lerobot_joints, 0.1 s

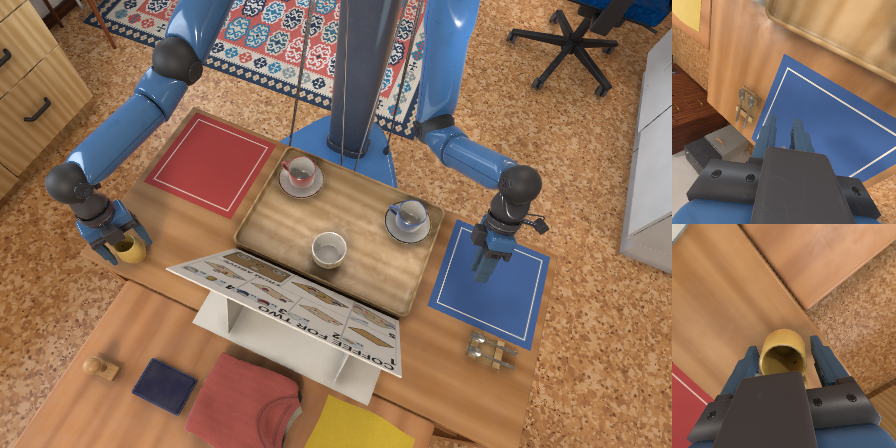R joints 6 54 38 12 -86 -67, 733 -236 35, 11 20 -97, 88 -48 0, 72. L joints 43 12 115 14 -100 -112, 469 508 89, 49 13 -86, -83 -23 -50, 24. Torso joints 555. Base. Camera 877 273 926, -41 -11 -91, -40 91 7
{"right_j1.pos": 5.8, "right_j2.pos": 53.5, "right_j3.pos": 37.6, "right_j4.pos": 12.0, "right_j5.pos": -86.0, "right_j6.pos": -67.3, "right_grip.pos": 77, "left_j1.pos": 43.2, "left_j2.pos": 11.6, "left_j3.pos": 115.4, "left_j4.pos": 14.0, "left_j5.pos": -99.6, "left_j6.pos": -112.4, "left_grip.pos": 25, "t1.pos": 554.9, "forward.pos": 0.0, "left.pos": 0.0, "turn_left.pos": 0.0}

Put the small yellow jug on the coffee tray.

{"right_j1.pos": 5.8, "right_j2.pos": 53.5, "right_j3.pos": 37.6, "right_j4.pos": 12.0, "right_j5.pos": -86.0, "right_j6.pos": -67.3, "right_grip.pos": 62, "left_j1.pos": 43.2, "left_j2.pos": 11.6, "left_j3.pos": 115.4, "left_j4.pos": 14.0, "left_j5.pos": -99.6, "left_j6.pos": -112.4, "left_grip.pos": 25, "t1.pos": 554.9, "forward.pos": 0.1, "left.pos": -0.2, "turn_left.pos": 0.0}
